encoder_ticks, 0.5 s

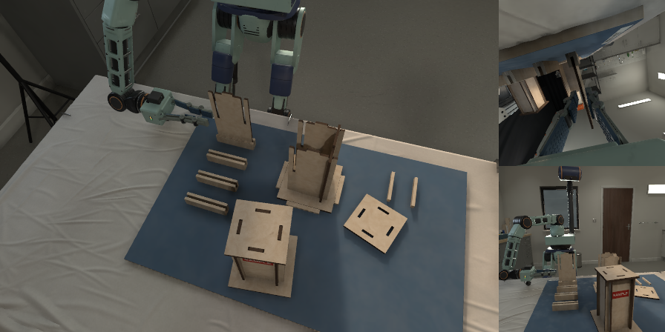R joints 30 88 0 71 61 101 18, 474 22 105, -2 100 0, -100 -2 0, 20. Torso joints 386. Base. Camera 1000 425 838, -47 -25 -85, -35 93 -8
2387,3049,2048,2855,2737,3192,2258,20,386,0,0,2048

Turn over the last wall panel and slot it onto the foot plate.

2362,3038,2049,2893,2763,3169,2240,17,387,0,0,2048
